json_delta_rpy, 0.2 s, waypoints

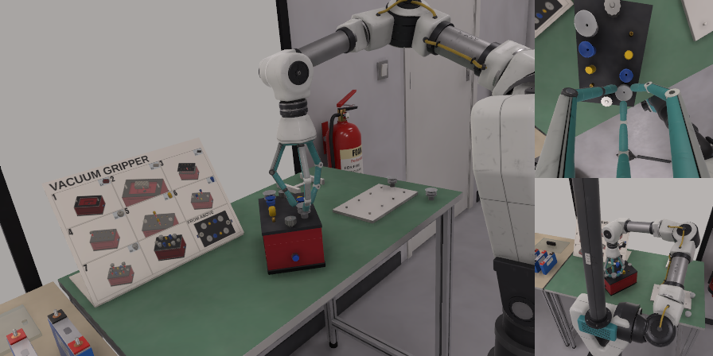R 444 116 147, 0 0 -100, -88 -48 0, 31, tips 0 -21 198, 19 10 200, -20 10 200. Base. Camera -188 721 517, 74 -59 -33, -66 -74 -13

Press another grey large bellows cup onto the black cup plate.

{"arm": {"position": {"x": 0.9, "y": -14.1, "z": 20.0}, "rotation": {"roll": -0.2, "pitch": 0.0, "yaw": 0.0}, "grip": 0.19, "thumb": {"thumb_x": 0.0, "thumb_y": -2.0, "thumb_z": 0.0}, "index": {"index_x": 0.0, "index_y": 1.0, "index_z": -1.0}, "middle": {"middle_x": -1.0, "middle_y": 1.0, "middle_z": -1.0}}, "base": {"forward": -0.1, "left": -0.6, "turn_left": 0.0}}
